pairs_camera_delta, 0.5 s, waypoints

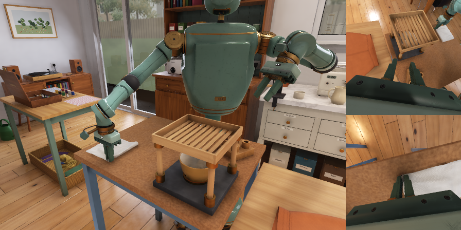R -262 178 849, 1 93 36, -81 -21 54, 7. L 300 -66 683, -58 82 3, -42 -33 85, 34. Base. Camera 1334, -1 -93 -36

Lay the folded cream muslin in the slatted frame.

R: position x=-3 y=+0 z=+3 rotation rx=+0.2 ry=+0.0 rz=+0.1 grip=-2 | L: position x=+0 y=+0 z=+0 | base forward=+0 left=+0 turn_left=+0.0
